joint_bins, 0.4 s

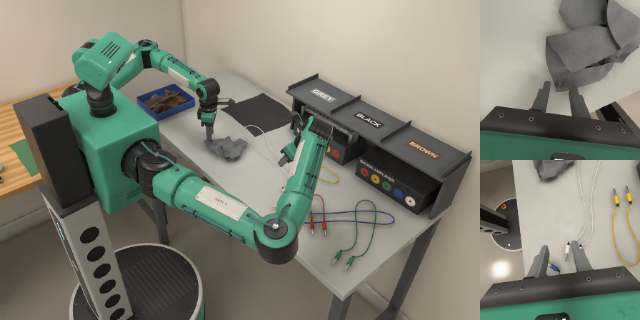R joints 85 80 -73 110 119 -86 -55, 488 -372 1001, 1 51 -86, 100 -5 -1, 40. L joints 93 26 -94 114 92 -86 41, 478 41 888, -1 0 -100, -72 -69 0, 33. Torso joints 543. Base. Camera -333 -1076 1891, 51 58 -64, 75 -66 0

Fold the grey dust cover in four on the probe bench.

128 128 128 128 128 128 128 92 122 127 124 127 120 132 128 78 128 128 128 128
